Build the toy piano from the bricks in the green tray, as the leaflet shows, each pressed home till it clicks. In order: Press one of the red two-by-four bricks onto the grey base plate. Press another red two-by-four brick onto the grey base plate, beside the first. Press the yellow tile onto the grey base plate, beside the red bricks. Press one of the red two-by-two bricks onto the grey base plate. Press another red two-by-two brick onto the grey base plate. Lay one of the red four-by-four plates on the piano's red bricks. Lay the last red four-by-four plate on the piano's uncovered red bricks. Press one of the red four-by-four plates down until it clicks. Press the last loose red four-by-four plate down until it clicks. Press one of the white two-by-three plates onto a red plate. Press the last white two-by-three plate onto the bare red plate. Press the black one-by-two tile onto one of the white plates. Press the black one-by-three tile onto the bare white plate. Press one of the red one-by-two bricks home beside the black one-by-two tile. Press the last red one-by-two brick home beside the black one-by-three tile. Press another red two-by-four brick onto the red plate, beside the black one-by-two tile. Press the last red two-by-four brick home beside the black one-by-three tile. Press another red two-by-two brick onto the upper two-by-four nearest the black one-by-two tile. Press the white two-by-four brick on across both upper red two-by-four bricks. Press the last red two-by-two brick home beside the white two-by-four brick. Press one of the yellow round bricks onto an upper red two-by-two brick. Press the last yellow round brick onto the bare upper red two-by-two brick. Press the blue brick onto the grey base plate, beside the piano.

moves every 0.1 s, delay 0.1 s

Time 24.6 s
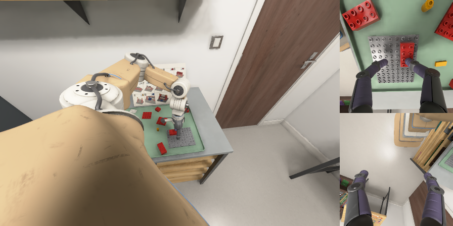C545 R585542223500600500446500584126t500426646i500574647e586475169 L510636345500600500484500599037t500526645i500472647e466544362 E558546

L500509499
hold
Lt500504502
hold
Lt500505503
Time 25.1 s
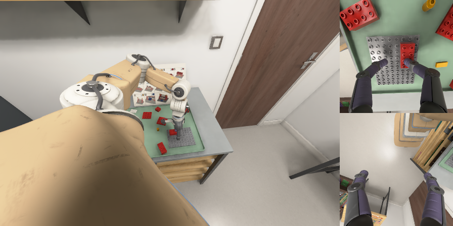C545 R585542224500600500446500584126t500426646i500574647e586475169 L511637346500600502484498599036t500525644i500472647e467544362 E558546

L499505498
L499497498t500506504
L499488499t500506503
L499479500t500505502e495487502
L499474499e498482502
L499483498t500498499
